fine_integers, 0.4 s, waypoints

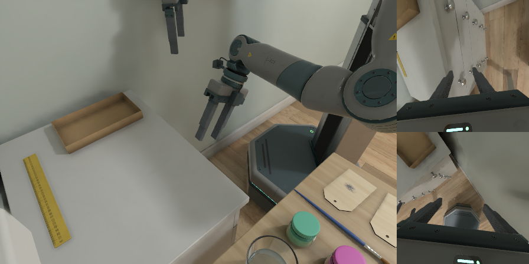R 598 63 911, 0 0 -100, 0 -100 0, 128. L 472 362 752, 37 35 -86, -61 -61 -51, 60. Camera 425 881 1268, 10 -71 -69, -99 -11 -4
59805,6348,91088,31395,-4,-32,12800,47177,36168,75184,-24366,10126,-2879,5995

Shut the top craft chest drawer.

59881,6355,91077,31404,-6,-20,12800,46427,35516,75708,-24428,10197,-2762,5995
